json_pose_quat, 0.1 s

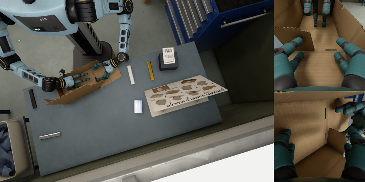R 357 108 59, -24 61 -76, -28 70 65, 112, tips 18 -66 131, 19 66 131, -19 66 131, -19 -66 131. L 309 205 44, 40 -85 -34, -90 -43 -1, 68, tips 19 43 131, 19 -42 131, -19 -43 131, -19 43 131. Base. Camera 570 475 1110, -13 0 -99, 2 100 0
{"right": {"position": [0.357, 0.108, 0.059], "rotation": [0.064, 0.174, -0.921, -0.344], "gripper": 0.112, "thumb": [0.018, -0.066, 0.131], "index": [0.019, 0.066, 0.131], "middle": [-0.019, 0.066, 0.131], "ring": [-0.019, -0.066, 0.131]}, "left": {"position": [0.309, 0.205, 0.044], "rotation": [0.305, 0.691, -0.440, 0.485], "gripper": 0.068, "thumb": [0.019, 0.043, 0.131], "index": [0.019, -0.042, 0.131], "middle": [-0.019, -0.043, 0.131], "ring": [-0.019, 0.043, 0.131]}, "base": [0.000, 0.000, 0.000]}

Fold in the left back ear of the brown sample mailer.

{"right": {"position": [0.357, 0.109, 0.055], "rotation": [0.066, 0.175, -0.918, -0.349], "thumb": [0.018, -0.068, 0.131], "ring": [-0.019, -0.068, 0.131]}, "left": {"position": [0.285, 0.235, 0.045], "rotation": [0.306, 0.691, -0.439, 0.485], "gripper": 0.070, "index": [0.019, -0.043, 0.131]}}
